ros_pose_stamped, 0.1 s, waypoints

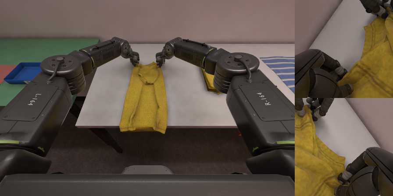R 717 -73 835, 0 0 -100, 91 42 0, 0, tips 11 31 105, 18 40 105, 3 42 105, -11 39 102, -23 40 92. L 724 77 834, 0 0 -100, -89 45 0, 1, tips 15 -36 102, 19 -51 105, 4 -48 105, -11 -44 103, -24 -46 92. Base. Head 0 54. Camera 127 0 1310, 58 0 -81, 0 -100 0
right_pose: {position: {x: 0.7169, y: -0.0732, z: 0.8347}, orientation: {x: 0.536, y: 0.844, z: -0.001, w: 0.000}}
right_gripper: {position: 0.0000}
right_thumb: {thumb_x: 0.0110, thumb_y: 0.0309, thumb_z: 0.1046}
right_index: {index_x: 0.0177, index_y: 0.0398, index_z: 0.1047}
right_middle: {middle_x: 0.0034, middle_y: 0.0420, middle_z: 0.1054}
right_ring: {ring_x: -0.0109, ring_y: 0.0386, ring_z: 0.1017}
right_little: {little_x: -0.0232, little_y: 0.0396, little_z: 0.0918}
left_pose: {position: {x: 0.7237, y: 0.0775, z: 0.8342}, orientation: {x: -0.526, y: 0.851, z: 0.000, w: 0.003}}
left_gripper: {position: 0.0005}
left_thumb: {thumb_x: 0.0153, thumb_y: -0.0364, thumb_z: 0.1020}
left_index: {index_x: 0.0185, index_y: -0.0515, index_z: 0.1053}
left_middle: {middle_x: 0.0039, middle_y: -0.0476, middle_z: 0.1053}
left_ring: {ring_x: -0.0107, ring_y: -0.0442, ring_z: 0.1026}
left_little: {little_x: -0.0236, little_y: -0.0457, little_z: 0.0917}
base: {forward: 0.0000, left: 0.0000, turn_left: 0.000}
head: {pan: 0.002, tilt: 0.950}

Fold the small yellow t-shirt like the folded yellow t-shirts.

right_pose: {position: {x: 0.7082, y: -0.0733, z: 0.8653}, orientation: {x: 0.536, y: 0.842, z: 0.050, w: 0.031}}
right_gripper: {position: 0.0004}
right_thumb: {thumb_x: 0.0151, thumb_y: 0.0540, thumb_z: 0.0950}
right_index: {index_x: 0.0161, index_y: 0.0274, index_z: 0.0986}
right_middle: {middle_x: 0.0040, middle_y: 0.0354, middle_z: 0.1020}
right_ring: {ring_x: -0.0109, ring_y: 0.0385, ring_z: 0.1017}
right_little: {little_x: -0.0226, little_y: 0.0396, little_z: 0.0917}
left_pose: {position: {x: 0.7140, y: 0.0796, z: 0.8653}, orientation: {x: -0.525, y: 0.849, z: -0.051, w: 0.034}}
left_thumb: {thumb_x: 0.0146, thumb_y: -0.0485, thumb_z: 0.0967}
left_index: {index_x: 0.0175, index_y: -0.0398, index_z: 0.1011}
left_middle: {middle_x: 0.0041, middle_y: -0.0422, middle_z: 0.1030}
left_ring: {ring_x: -0.0107, ring_y: -0.0441, ring_z: 0.1026}
base: {forward: 0.0001, left: 0.0000, turn_left: 0.000}
head: {pan: 0.005, tilt: 0.942}
